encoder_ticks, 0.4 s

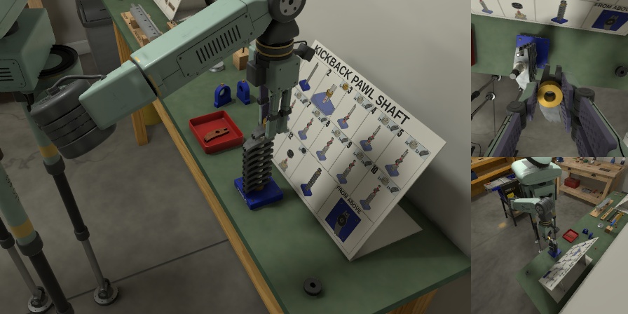R joints 72 116 -70 90 -64 108 -1, 671 -176 246, 1 -1 -100, 45 -89 1, 27. Torso joints 618. Base. Camera 545 -843 761, 7 74 -67, 100 -9 0
2873,3363,1254,3066,1325,3279,2038,27,618,0,0,2048

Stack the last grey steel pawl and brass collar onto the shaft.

2860,3371,1268,3128,1361,3262,2114,25,619,0,0,2048
